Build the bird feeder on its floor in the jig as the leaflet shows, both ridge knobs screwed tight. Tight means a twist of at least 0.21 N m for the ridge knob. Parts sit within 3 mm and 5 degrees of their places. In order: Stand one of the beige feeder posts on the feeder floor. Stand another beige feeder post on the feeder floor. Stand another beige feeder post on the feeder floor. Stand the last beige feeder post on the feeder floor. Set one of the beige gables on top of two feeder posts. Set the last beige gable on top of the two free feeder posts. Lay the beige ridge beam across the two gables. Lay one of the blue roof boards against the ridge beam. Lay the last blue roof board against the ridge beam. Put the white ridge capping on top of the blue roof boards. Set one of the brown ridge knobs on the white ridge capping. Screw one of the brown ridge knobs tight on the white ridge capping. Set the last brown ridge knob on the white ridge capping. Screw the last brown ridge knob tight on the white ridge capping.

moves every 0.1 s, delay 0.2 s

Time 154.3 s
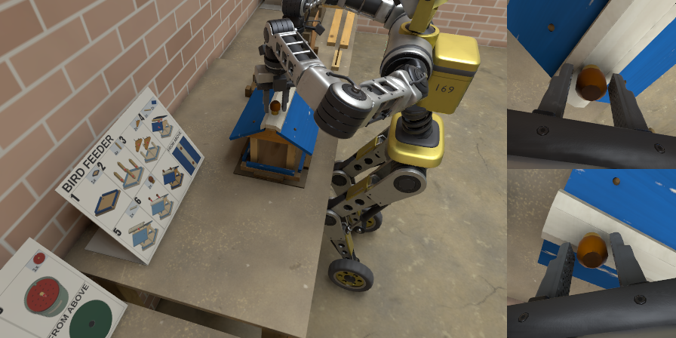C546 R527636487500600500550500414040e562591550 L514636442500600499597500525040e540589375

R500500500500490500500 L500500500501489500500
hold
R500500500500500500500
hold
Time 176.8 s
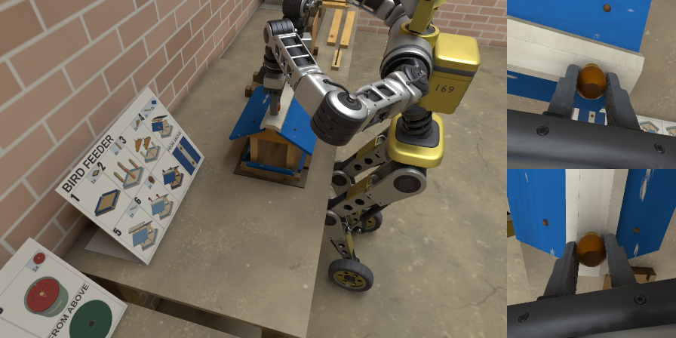C546 R527636487500600500400500502029e565583549 L514637442500600500472500404029e538593375

R499500500500514500500 L501500501500514500500
hold
hold
hold
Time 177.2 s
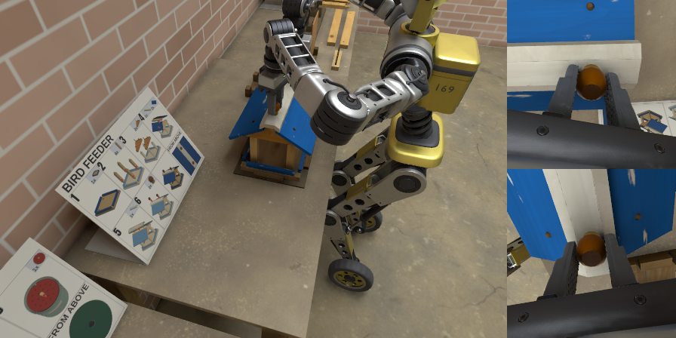C546 R528636487500600500404500529029e565581548 L514637442500600499446499416029e538593375

R499500500500501500521 L501500500500501500521
hold
hold
hold
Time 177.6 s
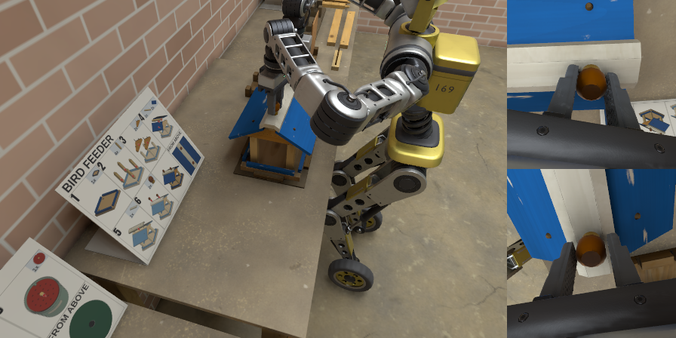C546 R527636487500600500405500530048e565581548 L514637442500600500446499416029e538593375

R500498500 L500498500
R500489500 L500490500
R500478500 L500480500
R502469502 L501472500
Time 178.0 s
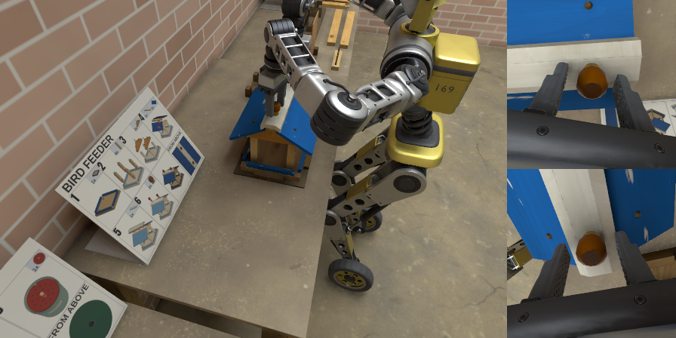C546 R527636487500600500405500531050e565581548 L514636442500600499445499417050e538593375

R503465507 L501467500
R508468521 L500462500e500484507
R513476533 L500460501e500481509
R515484537 L500462501e500483509
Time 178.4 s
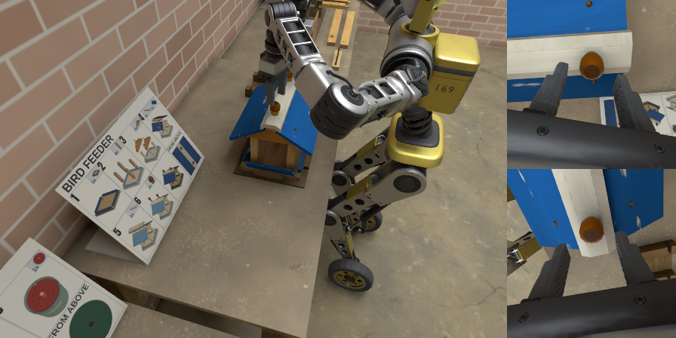C546 R528623489500600500405500531050e568576548 L514625442500600500445499417050e538589377

R514489535 L500466500
R512492530 L500471499
R510494525 L500476500e502486507
R506497514 L500486501e503489504
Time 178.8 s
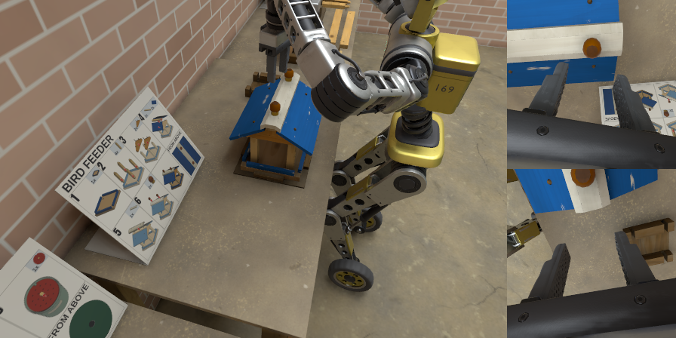C546 R534615504500600500405500531050e575573561 L514608442500600500445500417050e538582380

R502499504
hold
hold
L500500500
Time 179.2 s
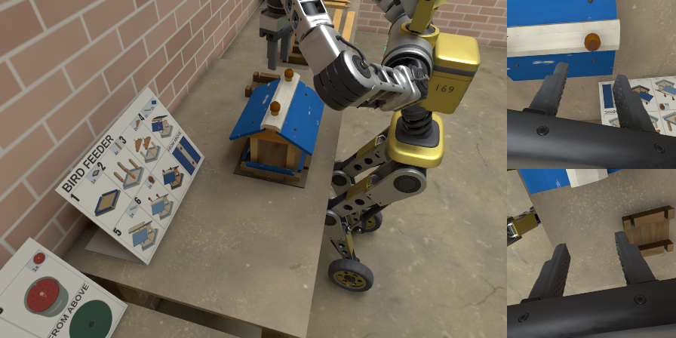C546 R537614511500600500405500531050e579573567 L514601442500600499445499417050e539578382

hold
hold
hold
hold
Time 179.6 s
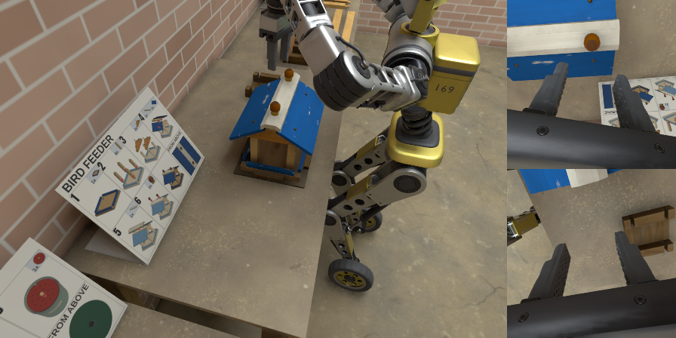C546 R537614510500600500405500531050e579573567 L514601442500600499445499417050e539578382

hold
hold
hold
hold
